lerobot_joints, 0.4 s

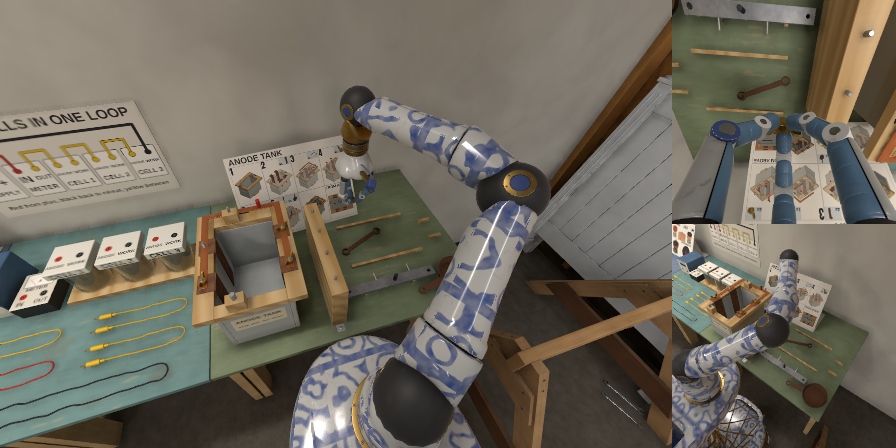R joints 58 58 92 90 -58 92 -31, 529 -74 271, 0 0 -100, 44 90 0, 11, tips 0 -14 147, 10 6 146, -13 7 147. Torso joints 531. Base. Camera 16 128 774, 64 -19 -74, -29 -96 0
{"j1.pos": 58.2, "j2.pos": 57.9, "j3.pos": 92.4, "j4.pos": 89.8, "j5.pos": -58.0, "j6.pos": 92.0, "j7.pos": -31.0, "grip.pos": 7, "thumb_x.pos": 0.0, "thumb_y.pos": -14.1, "thumb_z.pos": 146.5, "index_x.pos": 9.8, "index_y.pos": 5.6, "index_z.pos": 146.3, "middle_x.pos": -12.7, "middle_y.pos": 7.0, "middle_z.pos": 147.1, "t1.pos": 530.8, "forward.pos": 0.0, "left.pos": 0.0, "turn_left.pos": 0.0}

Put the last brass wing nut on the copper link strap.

{"j1.pos": 53.5, "j2.pos": 57.9, "j3.pos": 94.3, "j4.pos": 90.4, "j5.pos": -57.9, "j6.pos": 93.3, "j7.pos": -39.7, "grip.pos": 0, "thumb_x.pos": -1.0, "thumb_y.pos": -1.1, "thumb_z.pos": 139.5, "index_x.pos": -3.8, "index_y.pos": -2.3, "index_z.pos": 138.2, "middle_x.pos": 4.7, "middle_y.pos": -5.5, "middle_z.pos": 136.0, "t1.pos": 530.4, "forward.pos": 0.0, "left.pos": -0.2, "turn_left.pos": 0.0}
